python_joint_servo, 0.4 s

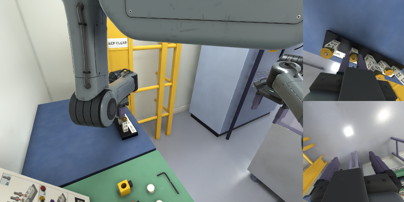R joints -20 8 5 125 32 -108 27, 301 -340 196, 0 0 -100, -87 -50 0, 94. L joints -21 -4 3 109 59 -86 83, 263 319 77, -1 2 -100, 55 84 1, 26. Torso joints 667. Base. Camera -324 13 538, 84 20 -50, 25 -97 3
right.servo_j([-0.343, 0.146, 0.089, 2.180, 0.559, -1.892, 0.476])
right.gripper.move(0.094)
left.servo_j([-0.364, -0.066, 0.057, 1.896, 1.037, -1.505, 1.453])
left.gripper.move(0.026)
torso.move(0.667)
base.move(0.000, 0.000, 0.000)

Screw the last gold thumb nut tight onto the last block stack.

right.servo_j([-0.345, 0.147, 0.095, 2.181, 0.560, -1.893, 0.471])
left.servo_j([-0.377, -0.070, 0.034, 1.902, 1.047, -1.495, 1.462])
left.gripper.move(0.000)
